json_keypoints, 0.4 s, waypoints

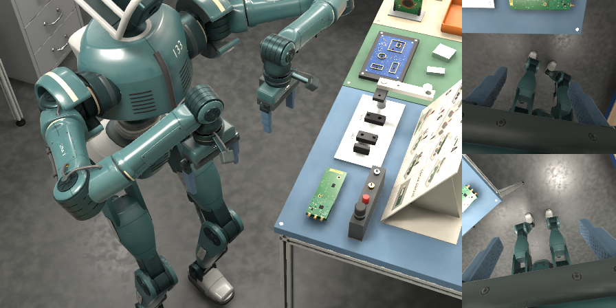R 408 -85 1193, 0 0 -100, 0 -100 0, 110. L 331 185 1116, 0 0 -100, 21 -98 0, 88. Base. Camera 1255 -684 2427, -52 40 -75, 66 74 -6
{"right": {"points": [407.8, -85.1, 1313.0, 407.8, -20.1, 1193.0, 407.7, -150.1, 1193.0]}, "left": {"points": [331.6, 185.1, 1235.6, 342.4, 132.5, 1115.5, 320.3, 237.8, 1115.6]}, "base": [0.0, 0.0, 0.000]}

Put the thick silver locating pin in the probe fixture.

{"left": {"points": [383.0, 226.7, 1196.6, 399.1, 207.6, 1076.5, 367.1, 246.8, 1076.7]}, "base": [0.0, -0.1, 0.000]}
